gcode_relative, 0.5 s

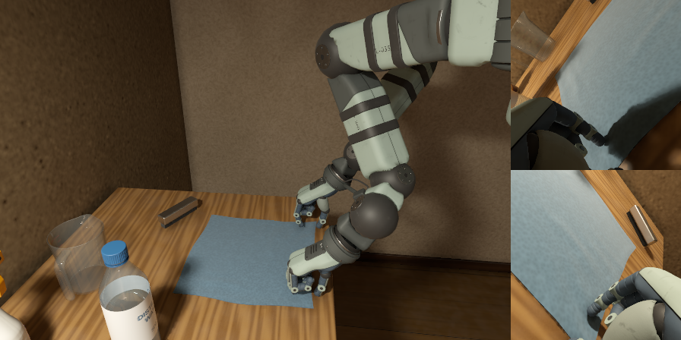R 435 139 14, 0 0 -100, 71 70 0, 16, tips 13 19 104, 12 59 105, 5 37 62, -9 34 55. L 293 289 14, -1 0 -100, -71 -70 1, 16, tips 13 -19 105, 13 -60 106, 5 -36 62, -9 -33 56. Camera -45 641 504, 72 -52 -45, -60 -80 -2

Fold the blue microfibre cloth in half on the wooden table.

T1 G91 G1 X-0.2 Y0.3 Z-3.8 A0.0 B0.0 C0.0 S16.5
T2 G91 G1 X0.3 Y-0.4 Z-3.0 A0.0 B0.0 C0.0 S16.1
T2 M100 (index) 0.2 0.7 -1.0
